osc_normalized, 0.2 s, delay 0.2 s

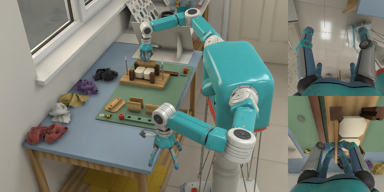R 417 -563 138, 6 0 -100, 92 38 5, 8, tips 0 -11 123, 11 0 122, 0 11 123, -11 0 122. L 384 397 217, 0 0 -100, 51 -86 0, 126, tips 0 73 123, 73 0 123, 0 -73 123, -73 0 123. Base. Camera 460 1419 1224, -1 -82 -57, -100 5 -6

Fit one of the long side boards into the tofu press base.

[0.001, 0.003, -0.030, 0.000, 0.000, 0.000, 1.00, 0.000, 0.000, 0.000, 0.000, 0.000, 0.000, 0.000, 0.000, 0.000, 0.000, 0.000, 0.000, 0.000, 0.000, 0.000, 0.000, 0.000, 0.000, -1.00, 0.000, 0.000, 0.000, 0.000, 0.000, 0.000, 0.000, 0.000, 0.000, 0.000, 0.000, 0.000, 0.000, 0.000, 0.000]
